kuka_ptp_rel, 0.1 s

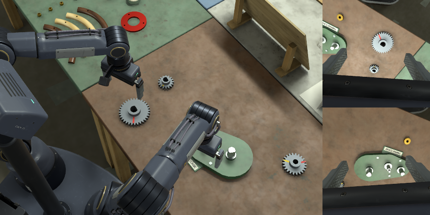R joints -16 -7 -21 115 -24 71 3, 318 -313 254, 0 0 -100, 0 100 0, 110. L joints -42 25 0 90 -15 79 46, 377 -5 307, 0 0 -100, 0 100 0, 110. Torso joints 537. Camera -258 -590 1569, 43 30 -85, 53 -85 -4

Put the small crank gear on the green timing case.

R: PTP_REL {A1 0.00, A2 0.06, A3 -0.01, A4 -0.08, A5 0.08, A6 0.07, A7 -0.03}
L: PTP_REL {A1 0.06, A2 0.13, A3 -0.03, A4 -0.15, A5 -0.01, A6 0.10, A7 -0.06}
L: GRIP(105.0)
